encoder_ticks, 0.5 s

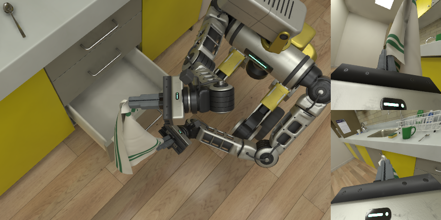R joints 102 -20 -24 45 -45 -102 42, 596 -114 1009, 67 -72 -17, -73 -68 0, 2. L joints 46 5 -73 82 -84 -66 106, 551 -52 685, 80 -10 60, -12 -99 0, 2. Torso joints 14. Camera 829 137 1765, -33 -22 -92, -68 73 6
3203,1817,1775,2559,1534,882,2531,2,2568,2110,1212,2981,1089,1293,3250,2,14

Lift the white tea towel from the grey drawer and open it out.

3210,1817,1774,2550,1540,884,2534,0,2571,2111,1212,2985,1094,1293,3245,0,63
